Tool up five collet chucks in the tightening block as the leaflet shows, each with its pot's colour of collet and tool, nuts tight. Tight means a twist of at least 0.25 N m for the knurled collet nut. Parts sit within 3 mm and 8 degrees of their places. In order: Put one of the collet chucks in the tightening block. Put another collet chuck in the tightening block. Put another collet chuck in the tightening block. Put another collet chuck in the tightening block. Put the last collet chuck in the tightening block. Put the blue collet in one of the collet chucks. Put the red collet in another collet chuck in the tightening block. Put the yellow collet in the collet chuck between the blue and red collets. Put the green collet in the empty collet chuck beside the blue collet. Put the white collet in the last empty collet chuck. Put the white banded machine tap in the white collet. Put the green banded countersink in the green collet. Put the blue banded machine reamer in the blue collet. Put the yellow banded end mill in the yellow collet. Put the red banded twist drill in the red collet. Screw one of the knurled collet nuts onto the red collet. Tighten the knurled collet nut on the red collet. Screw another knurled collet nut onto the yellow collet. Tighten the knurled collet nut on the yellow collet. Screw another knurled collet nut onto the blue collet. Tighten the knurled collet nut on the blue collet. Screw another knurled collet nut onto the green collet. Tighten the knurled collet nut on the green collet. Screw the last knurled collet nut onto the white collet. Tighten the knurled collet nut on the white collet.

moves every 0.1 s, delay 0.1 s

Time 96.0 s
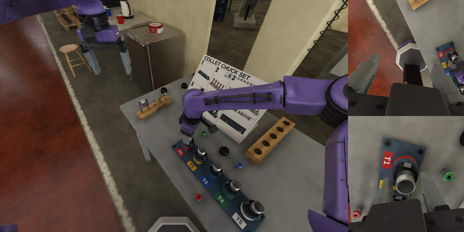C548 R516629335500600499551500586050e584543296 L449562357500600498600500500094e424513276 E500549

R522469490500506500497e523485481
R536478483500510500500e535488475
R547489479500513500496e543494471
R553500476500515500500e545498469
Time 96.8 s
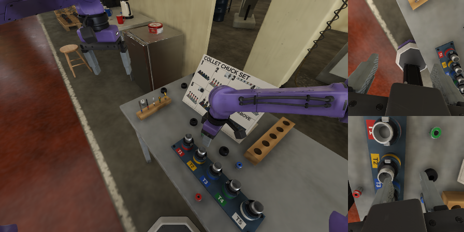C548 R535620326500600500566500575048e603538281 L449562357500600498600500500094e424513277 E500549

R558507473500516499503
R557507473499516499500
R555510475500515499495
R547515478499513499500
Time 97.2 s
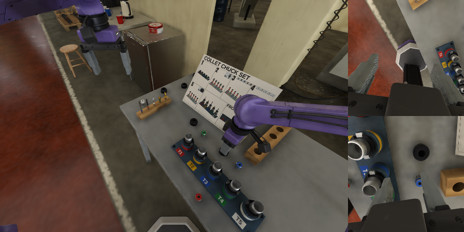C548 R555622316500600500579500561051e617544266 L449562357500600498600500500094e424513277 E500549

R538523482499511499500e527541464
R526527487e517535477
R515529492e510525489
R508525496500502499500e504512497
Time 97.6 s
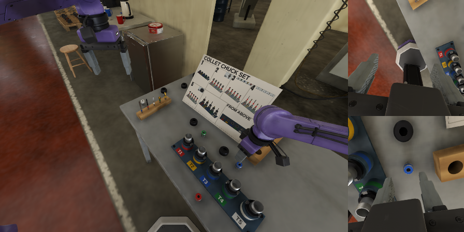C548 R567627310500600499586501551045e627555253 L449562357500600498600500500094e424513277 E500549

R503520498
R501513499
R500507500500500500500
hold
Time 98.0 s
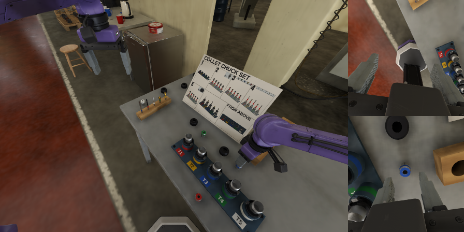C548 R570634309500600499587500550045e628558252 L449562357500600498600500500094e424513276 E500549

hold
hold
hold
R500501500500500500503
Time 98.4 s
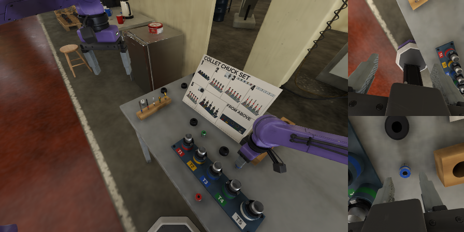C548 R569635309500600499587500550045e627558253 L449562357500600498600500500094e424513276 E500549

R500504499
R499509499500500500493
R499515498
R498520498500500500495
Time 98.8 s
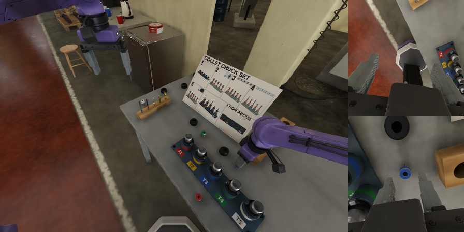C548 R569636309500600499587500550041e627559253 L449562357500600498600500500094e424513277 E500549

R499522499
R499522499
R499518500
R500514499
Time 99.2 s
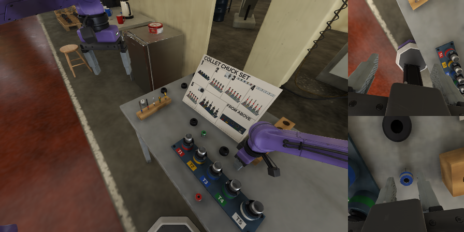C548 R569643308500600499587500550039e627558256 L449562357500600498600500500094e424513276 E500549

R500508500
hold
hold
hold
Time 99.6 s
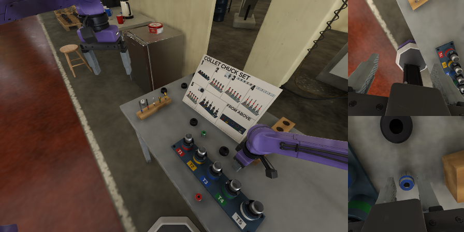C548 R569646308500600499587500550039e626559257 L449562357500600498600500500094e424513276 E500549

R500500500500500500461
hold
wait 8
R500496500
R501491500
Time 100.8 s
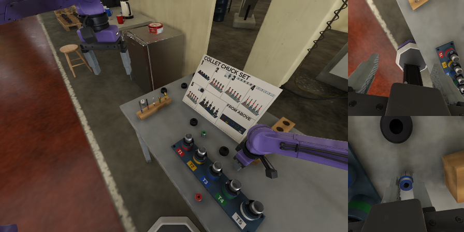C548 R569646309500600499587500550025e626559257 L449562357500600498600500500094e424513277 E500549

R500482501
R500474501e504501489
R500464500
R500457499499500501500
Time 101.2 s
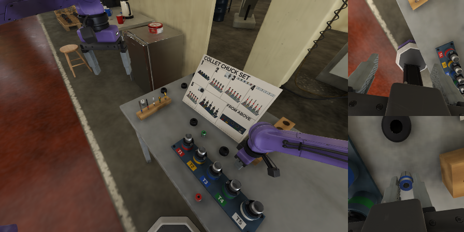C548 R569642309500600499587500550025e627558255 L449562357500600498600500500094e424513276 E500549

R499451499
R496449499
R488451497
R479456494
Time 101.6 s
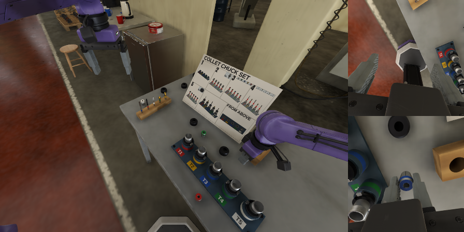C548 R569628309499600499587501549025e628558251 L449562357500600498600500500094e424513277 E500549

R467468490
R458480487e480463521
R452491486e476464527
R452496486e474467529
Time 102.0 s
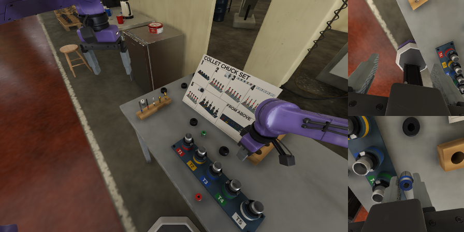C548 R561616307500600499587501550025e624548254 L449562357500600498600500500094e424513277 E500549

R455498487e473471527
R460499488e475476523
R468502489
R476504492
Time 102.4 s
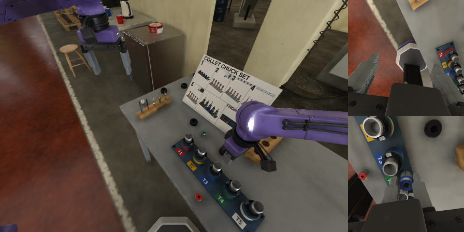C548 R547616303500600498587501550025e616538262 L449562357500600498600500500094e424513276 E500549

R485507495
R492508498
R497507500
hold
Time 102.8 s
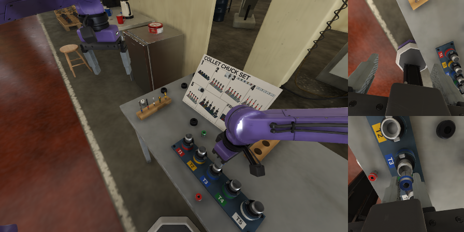C548 R541617301500600498587501550025e612535267 L449562357500600498600500500094e425513276 E500549

hold
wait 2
R500500500
R500502500
R500504501
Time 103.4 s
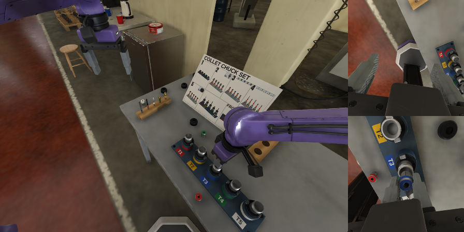C548 R540618301499600498587501550025e611535267 L449562357500600498600500500094e424513277 E500549

R499505501
R499505501
R499505501
R499506500
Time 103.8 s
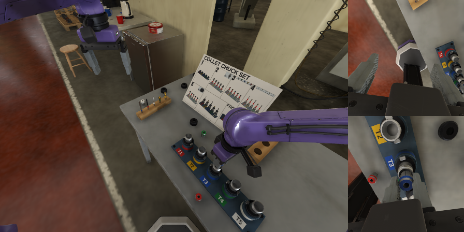C548 R540619301499600498587501550025e611535268 L449562357500600498600500500094e424513277 E500549

R499506500
R499506500
R500505500
R500505500
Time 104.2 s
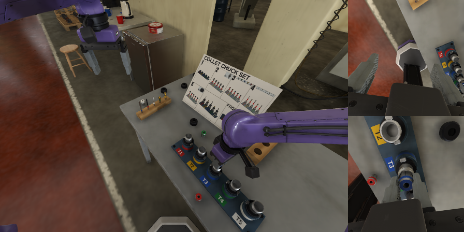C548 R540621301499600498587501550025e610535269 L449562357500600498600500500094e424513276 E500549

R500505500
R500506499
R499506499
R499505500
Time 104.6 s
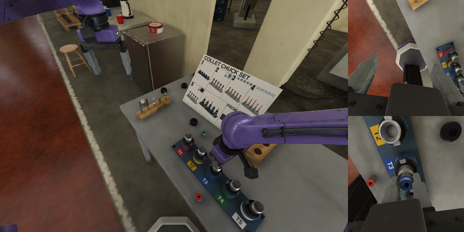C548 R540623302499600498587501550025e610536270 L449562357500600498600500500094e424513276 E500549

R499505500
R500505500
R500506500
hold
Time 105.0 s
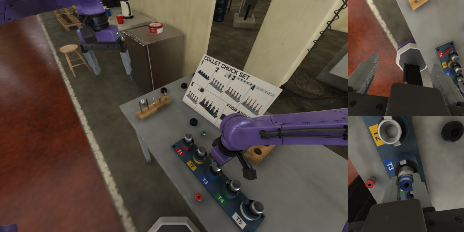C548 R540625301499600498587501550025e609536271 L449562357500600498600500500094e424513277 E500549

R500500500
hold
hold
hold
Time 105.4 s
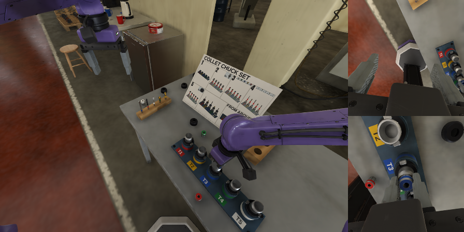C548 R540625301500600499587501550025e609536271 L449562357500600498600500500094e424513277 E500549

hold
hold
R500500500500500500520
hold
hold
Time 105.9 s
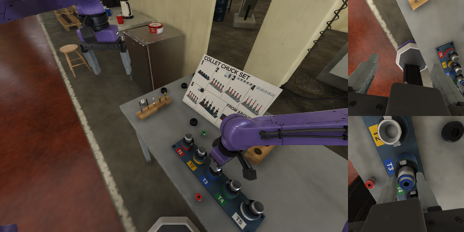C548 R540625301499600498587501550036e609536271 L449562357500600498600500500094e424513277 E500549

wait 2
R500496500
R500491500
R500483501
R499476501
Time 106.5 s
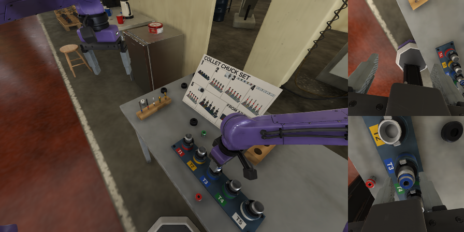C548 R540624301499600498587501550045e610535271 L449562357500600498600500500094e424513276 E500549

R495470502
R489465504e492486494
R481465507500500499500e485483501
R475467510
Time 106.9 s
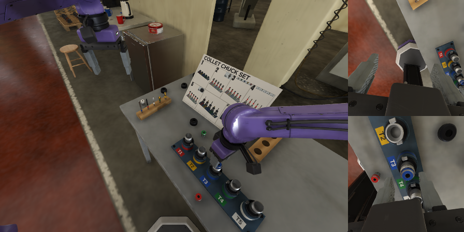C548 R539616302499600499587501550045e609532268 L449562357500600498600500500094e424513277 E500549

R473472511
R473476511
R476480510
R480483509
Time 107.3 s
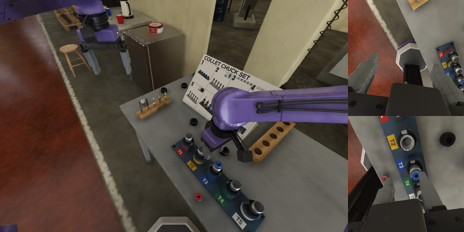C548 R531606305500600499587500549045e602527270 L449562357500600498600500500094e425513276 E500549

R485487507
R489491505
R493495503
hold
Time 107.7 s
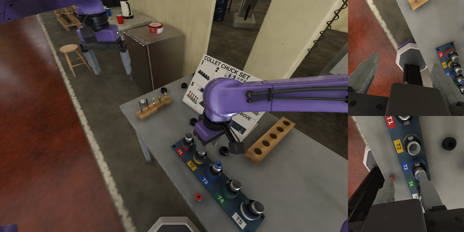C548 R526602308500600499587500550045e597523272 L449562357500600498600500500094e425513277 E500549

hold
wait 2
B500500506
B500500517
B500500532
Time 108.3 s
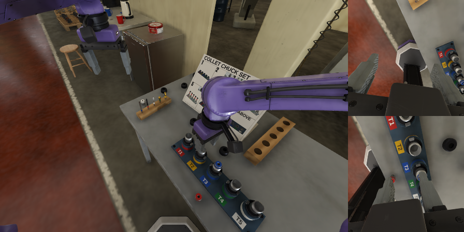C548 R525601308500600499587501550045e596523272 L449562357500600498600500500094e424513277 E500549

R498499500 L498500500 B500500545
L497500499 B500500557
L497500499 B500500566
R498500500 B500500574
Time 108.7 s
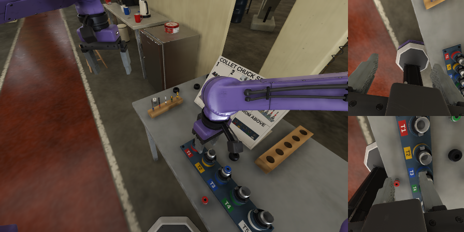C548 R525601308500600499587501550045e596523272 L448562357500600498600500500094e424513276 E500549

B500500578
L499500499 B500500581
B500500581
B500500578
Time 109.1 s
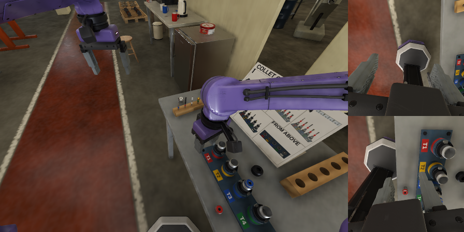C548 R525601308500600499587501550045e596523272 L448562357500600498600500500094e424513276 E500549

B500500572
B500500565
L501499500 B500500555
B500500543
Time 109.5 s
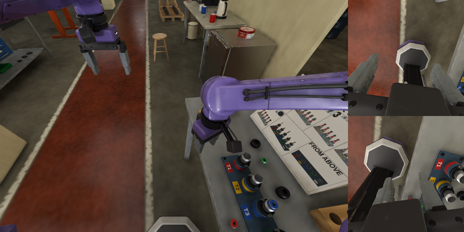C548 R525601308500600499587501550045e596523272 L448562357500600498600500500094e424513276 E500549

L502499500 B500500530
R502500500 B500500516
L503500500 B502500505
B509500499
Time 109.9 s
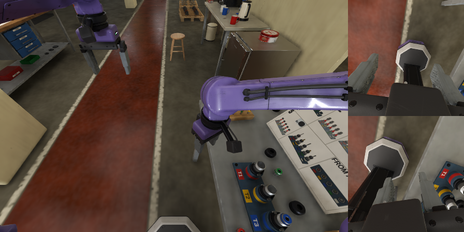C548 R525601309500600499587500550045e596523272 L448562357500600498600500500094e425513276 E500549

R502500500 L502500501 B518500499
B529500499
B538500499
B546500498
